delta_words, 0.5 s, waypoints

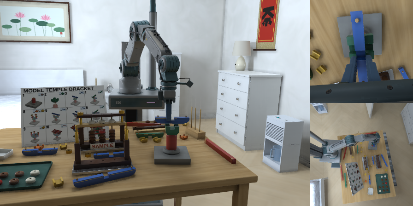R 61 274 1052, 1 100 0, 1 0 -100, 17. Base. Camera 1217, 0 20 98, 100 -1 0

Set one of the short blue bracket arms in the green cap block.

R down 15 tipleft 1 close 6 B500500500
